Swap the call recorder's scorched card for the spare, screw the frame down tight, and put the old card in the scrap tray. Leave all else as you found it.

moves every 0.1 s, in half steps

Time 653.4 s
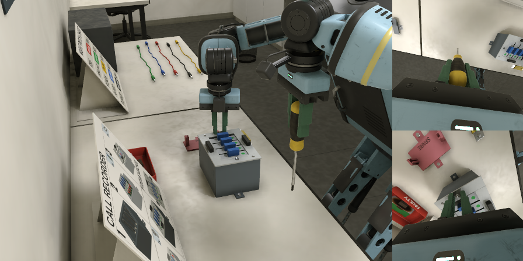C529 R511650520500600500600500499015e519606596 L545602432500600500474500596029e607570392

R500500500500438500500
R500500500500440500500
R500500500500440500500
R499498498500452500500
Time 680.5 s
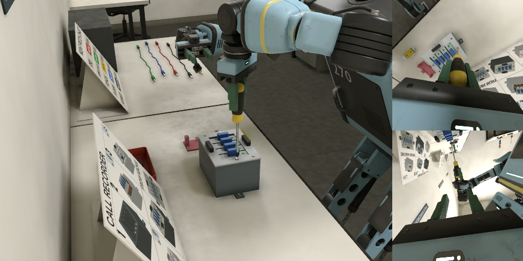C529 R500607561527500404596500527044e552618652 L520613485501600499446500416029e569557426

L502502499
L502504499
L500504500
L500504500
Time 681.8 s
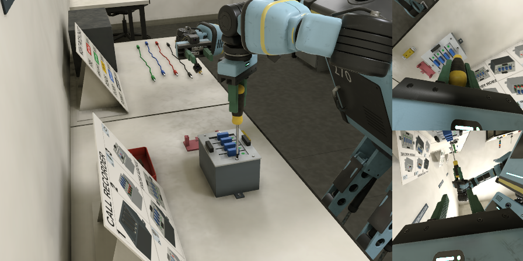C529 R500607561527500404596500527044e552618652 L520614485500600499446499416029e569557425

hold
L500496500
L500496500
hold
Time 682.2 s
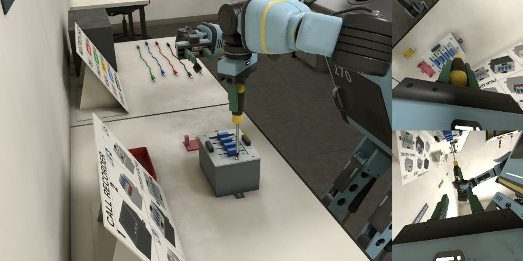C529 R500607561527500404596500527044e552618652 L520614485500600499446499416029e569557425

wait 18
L501500502
L501504502
L500506500
L500506500
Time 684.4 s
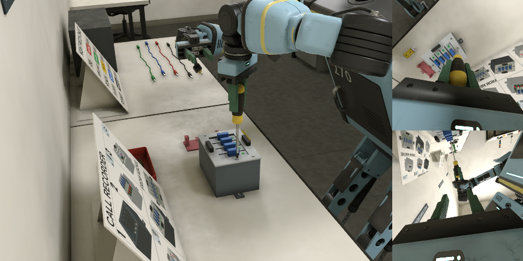C529 R500607561527500404596500527044e552618652 L520614485500600499446499416029e569557425

L500504500
L500504500
L500504500
L500506500
hold
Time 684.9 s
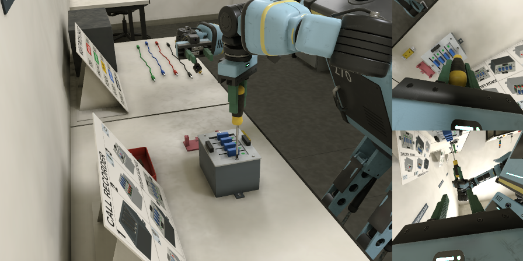C529 R500607561527500404596500527044e552618652 L520615485500600499446499416029e568557425

hold
hold
hold
L499500498
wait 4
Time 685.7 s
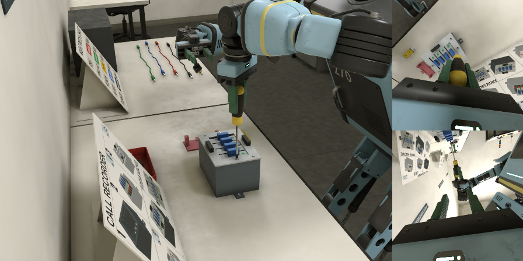C529 R500607561527500404596500527044e552618652 L520615485500600499446499416029e569557425

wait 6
L500502500
hold
L500504500
L500504500500504500500
L500504500500510500500
L500504500500514500500
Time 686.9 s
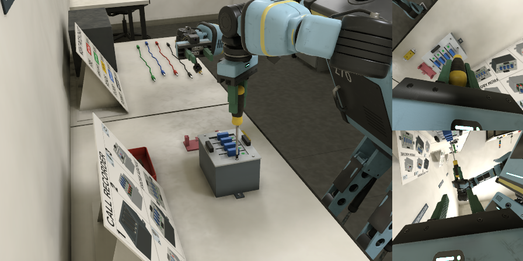C529 R500607561527500404596500527044e552618652 L520615485500600499442499419029e568558425

L500504500500516500500
L500504500500516500500
L500504500500516500500
L500500500500498500500
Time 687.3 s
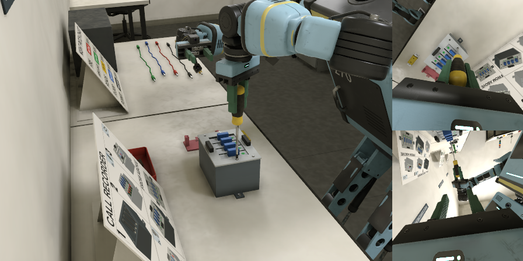C529 R500607561527500404596500527044e552618652 L520615485500600499434499425029e568558425

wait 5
L500502500
hold
L500504500
hold
L500506500
hold
hold
L500504500
hold
hold
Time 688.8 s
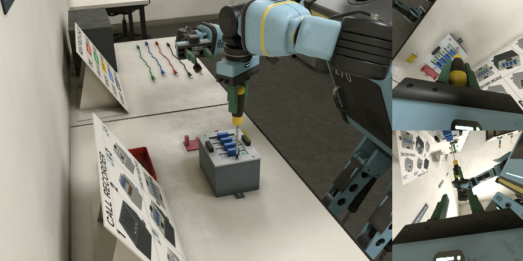C529 R500607561527500404596500527044e552618652 L520615485499600499437499423029e568558425

hold
L500506500
L500508500
L499510498
L499512498
L500512500500502500500
L500512500500512500500
L498512501499526498500
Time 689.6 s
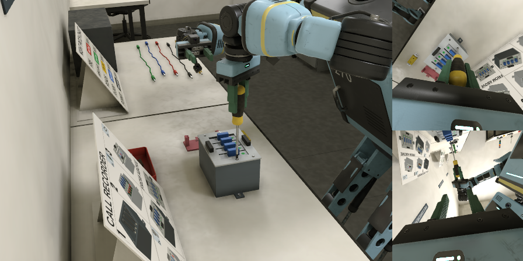C529 R500607561527500404596500527044e552618652 L520615485499600499432499427029e568558425

L497512499501534497500
L499512498502536499500
L500514500500536500500
L500512500500536500500
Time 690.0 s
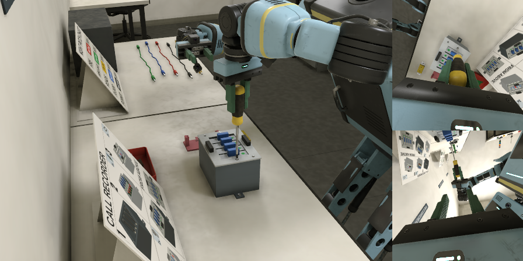C529 R500607561527500404596500527044e552618652 L520615485500600499417499443029e568560425

L500512500500536500500
L499512498502536499500
L499512498502536499500
L500512500500536500500
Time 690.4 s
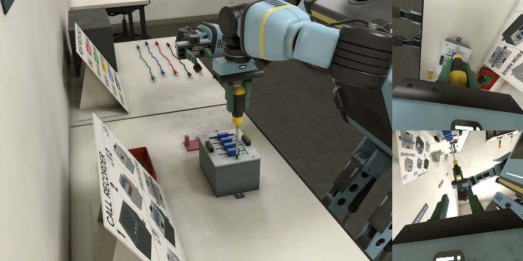C529 R500607561527500404596500527044e552618652 L520615485500600499405500469029e568562424

L500514500500538500500
L500512500500536500500
L500512500500528500500
L500512500500520500500
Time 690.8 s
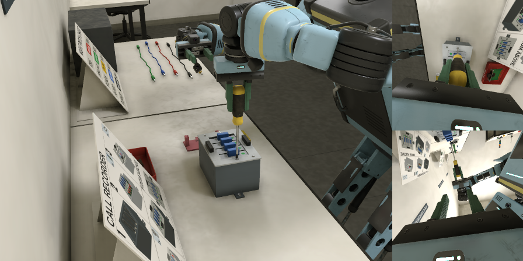C529 R500607561527500404596500527044e552618652 L520615485499600499401499489029e567563424

L499512498502516499500
L499514498502516499500
L500514500500516500500
L498512501499516498500
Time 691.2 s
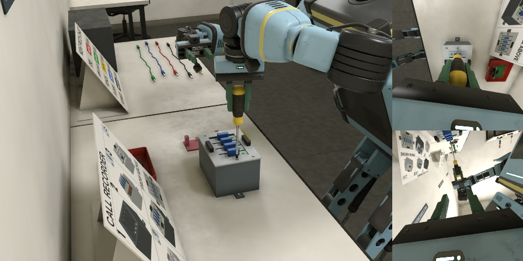C529 R500607561527500404596500527044e552618652 L520615485499600500400499498029e567564424

L498512501499516498500
L502514499500514500500
L502514499500516500500
L502512499500516500500
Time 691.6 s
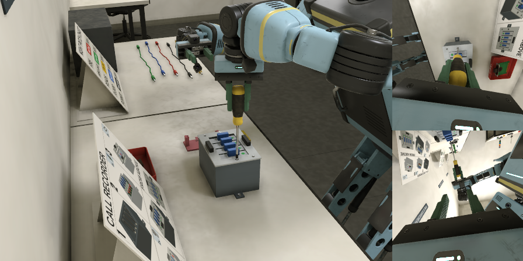C529 R500607561527500404596500527044e552618652 L520615485499600500400500505029e567564424

L498512501499516498500
L500514500499516498500
L502512499500516500500
L502512499500516500500
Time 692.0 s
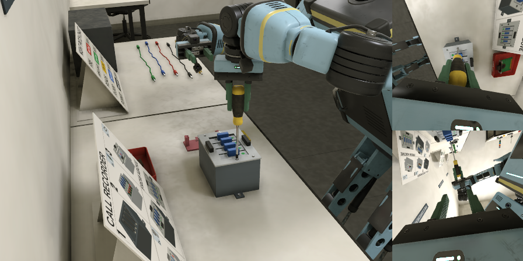C529 R500607561527500404596500527044e552618652 L521615485499600500401499515029e567564423

L498512501499516498500
L500514500499516498500
L502512499500516500500
L501512497502516499500
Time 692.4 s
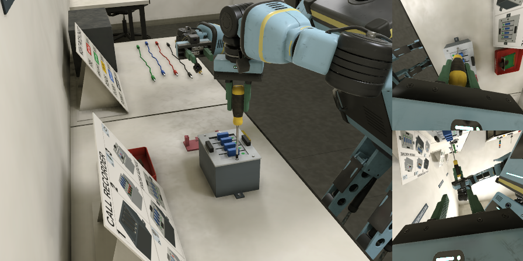C529 R500607561527500404596500527044e552618652 L521615485499600500403499523029e567565423

L497514499501516497500
L498514501499516498500
L502514499500518500500
L502512499500518500500
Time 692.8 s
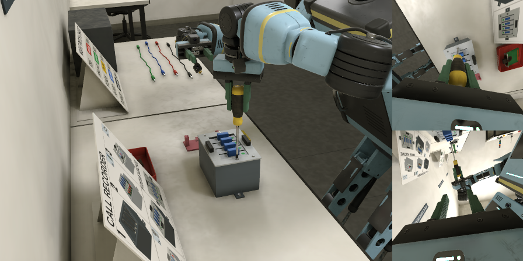C529 R500607561527500404596500527044e552618652 L521615485500600500405500531029e567565423

L498514501499516498500
L498514501499516498500
L502514499500518500500
L502514499500518500500
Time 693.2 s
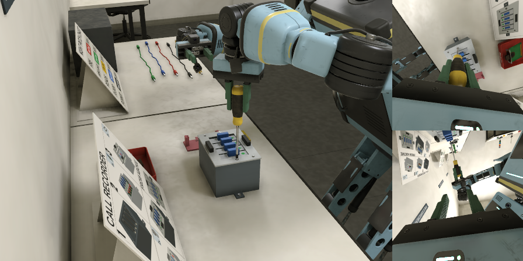C529 R500607561527500404596500527044e552618652 L521615485500600500408500539029e567566423

L502512499500518500500
L498512501499516498500
L500514500499516498500
L502514499500518500500
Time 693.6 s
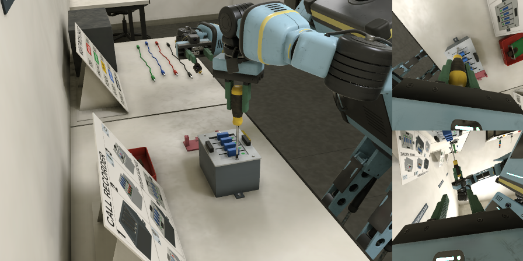C529 R500607561527500404596500527044e552618652 L521615485500600500411500546029e567566423

L502512499500518500500
L501512502499518498500
L501514502499518498500
L501514502499518498500
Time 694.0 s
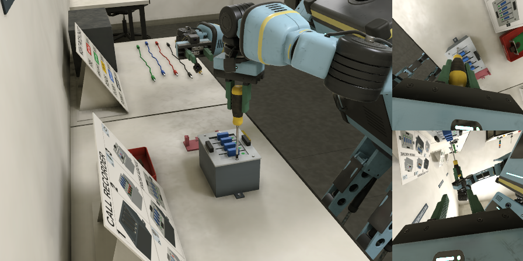C529 R500607561527500404596500527044e552618652 L521615485500600500415500553029e567567423

L500512500499518498500
L500500500500496500500
hold
hold
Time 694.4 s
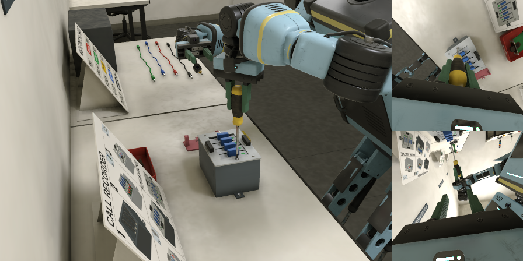C529 R500607561527500404596500527044e552618652 L521615485500600499415500553029e566567423

hold
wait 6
L500502500
L500508500
L500512500
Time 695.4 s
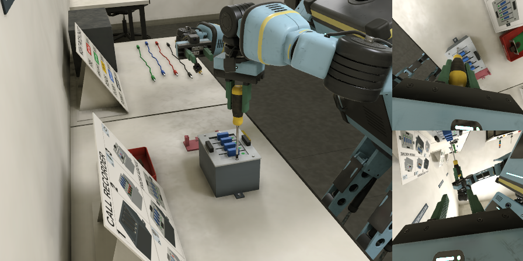C529 R500607561527500404596500527044e552618652 L521615485499600499415500553029e566567423

L498516501
hold
L499514498
L499514498
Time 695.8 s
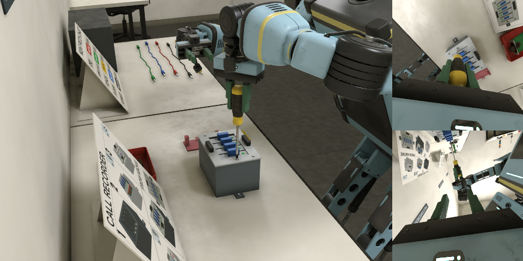C529 R500607561527500404596500527044e552618652 L521615485499600499415500553029e566567423

hold
hold
L500512500500504500500
L500512500500506500500
L500512500500506500500
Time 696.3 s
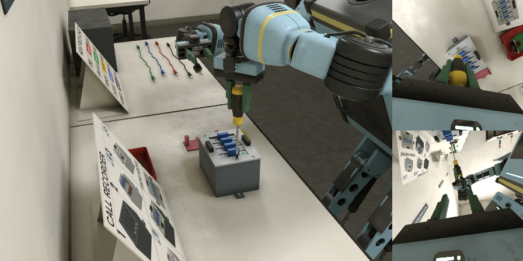C529 R500607561527500404596500527044e552618652 L521615486499600499416500555029e566567423

L498514496502506499500
L498514496502506499500
L500512500500506500500
L500512500500510500500
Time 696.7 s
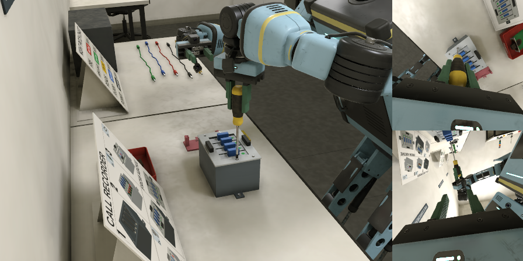C529 R500607561527500404596500527044e552618652 L521615485499600500418499557029e567567423

L498500501500500500500
hold
L500500500
hold
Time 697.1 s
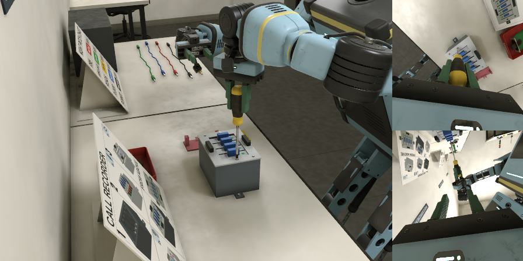C529 R500607561527500404596500527044e552618652 L521615485500600500418500557029e566567423

hold
L499492498
L497482499
L497466499
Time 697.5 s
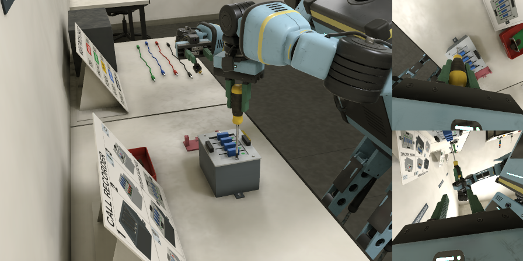C529 R500607561527500404596500527044e552618652 L520613485499600500417499556029e567566423

L499460503500498500500
L498462516500490500500
L494470531500482500500
L490482539500476500500
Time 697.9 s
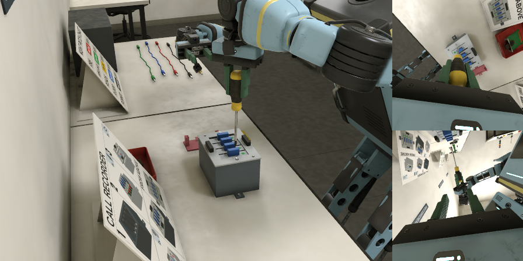C529 R500607561527500404596500527044e552618652 L520605488499600500414499550029e566562427

L489492546500470500500
L488498549500468500500
L485500547500468500500
L485500547500468500500
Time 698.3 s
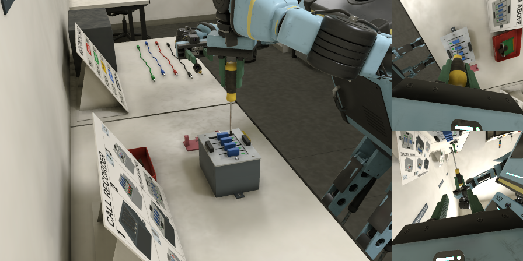C529 R500607561527500404596500527044e552618652 L517604499500600500404500528029e561560436

L485500547500470500500
L485500547500470500500e486488545
L485500547500468500500
L485500547502468499500
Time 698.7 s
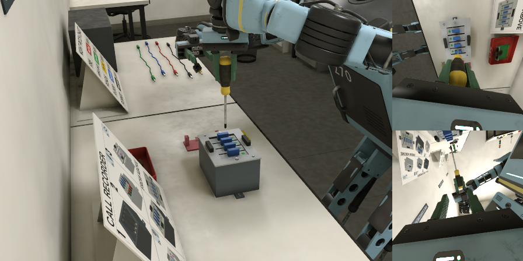C529 R500607561527500404596500527044e552618652 L514604508500600499400500508029e558558446

L485502547500470500500
L489502541501472502500
L491504536501476502500
L493512525500486500500
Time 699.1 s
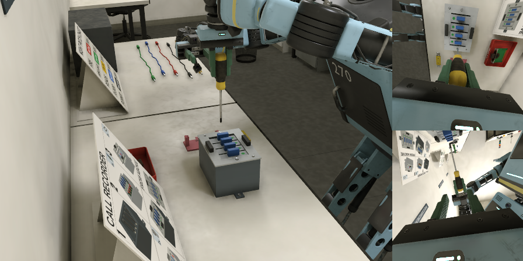C529 R500607561527500404596500527044e552618652 L511605518500600500401500483029e556558455

L497516512500494500500
L498510501
hold
L502500499
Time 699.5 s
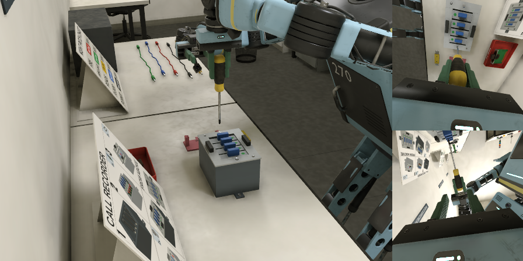C529 R500607561527500404596500527044e552618652 L510607520500600500402500480029e555559457

hold
hold
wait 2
L500502500
L500506500
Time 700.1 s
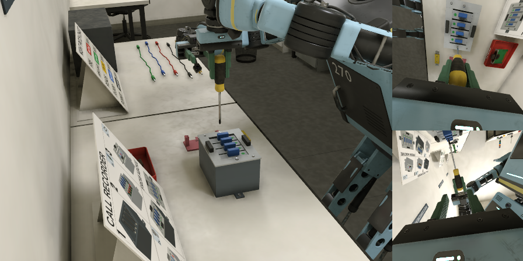C529 R500607561527500404596500527044e552618652 L511607520500600500402500481029e555559457

L500508500
L498510501
L499512503
L500512504
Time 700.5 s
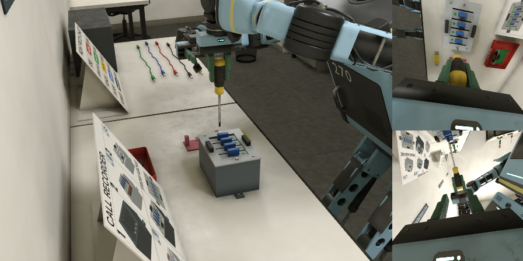C529 R500607561527500404596500527044e552618652 L510609520500600500402500480029e555560457

L502512504
L501510502
L500508500
L498504501
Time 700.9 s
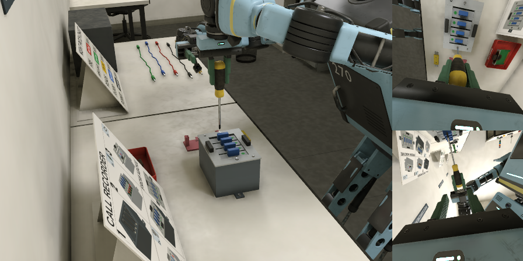C529 R500607561527500404596500527044e552618652 L511612521500600500402500481029e554561457

L498502501
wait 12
L500498500
hold
L500498500
hold
hold
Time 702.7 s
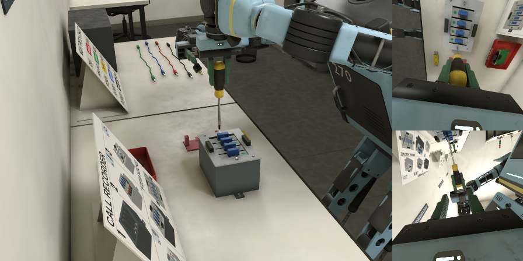C529 R500607561527500404596500527044e552618652 L510612521500600500402500481029e554561457

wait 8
L500502500
hold
L500504500
hold
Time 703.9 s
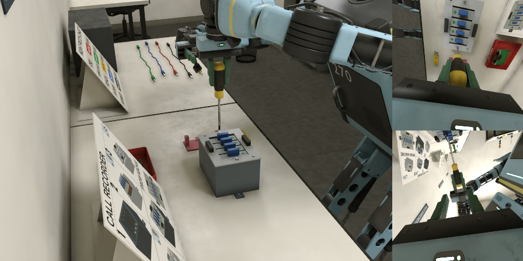C529 R500607561527500404596500527044e552618652 L510612521500600500402500481029e554562457

L500504500
hold
L500504500
hold
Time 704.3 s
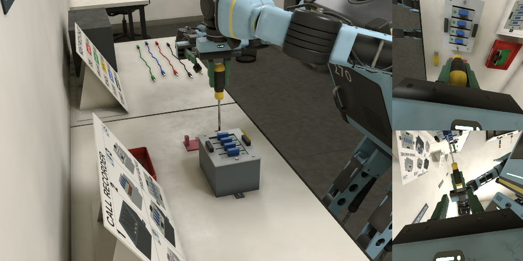C529 R500607561527500404596500527044e552618652 L510613521500600500402500481029e554562457

L500504500
hold
L500504500
hold
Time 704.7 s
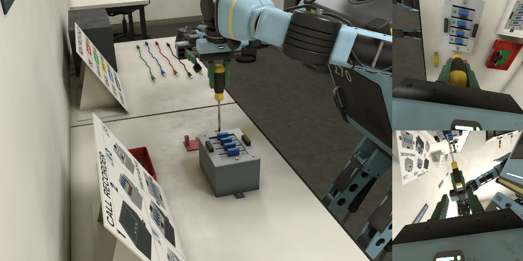C529 R500607561527500404596500527044e552618652 L510614521500600500402500481029e554562457

L500502500
L500502500
L500504500
L500504500
L500504500
hold
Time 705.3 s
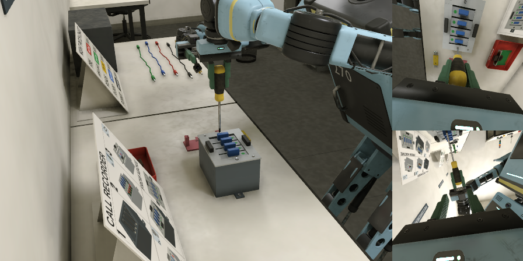C529 R500607561527500404596500527044e552618652 L510615521500600500402500481029e554563456

hold
L500500500
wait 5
L500502500
L500504500
hold
hold
hold
L498504501
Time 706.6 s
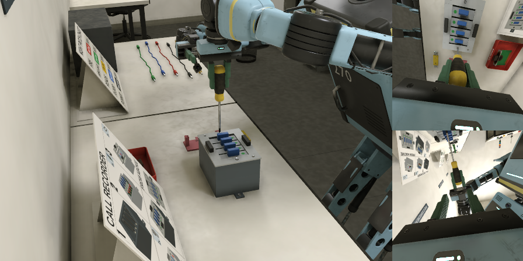C529 R500607561527500404596500527044e552618652 L510615521500600500402500481029e554563456

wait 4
L500504500
hold
hold
L499502498
hold
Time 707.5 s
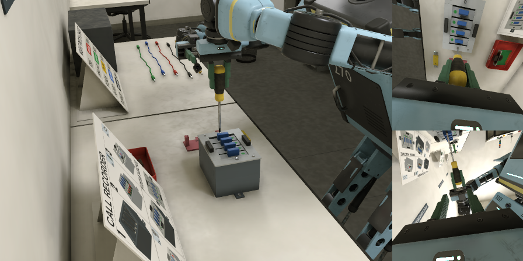C529 R500607561527500404596500527044e552618652 L510615521500600500402500481029e554563456

L499504498
L500504500
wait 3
L500504500
hold
L501504502
hold
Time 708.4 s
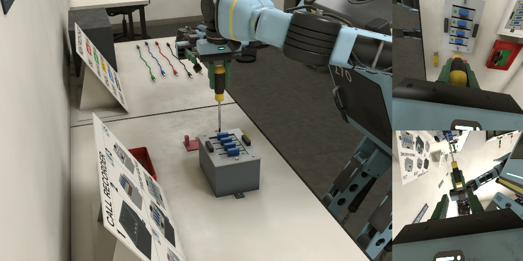C529 R500607561527500404596500527044e552618652 L510615521500600500402500480029e554563456

hold
L500502500
hold
L500504500
L498504501
hold
L497504499
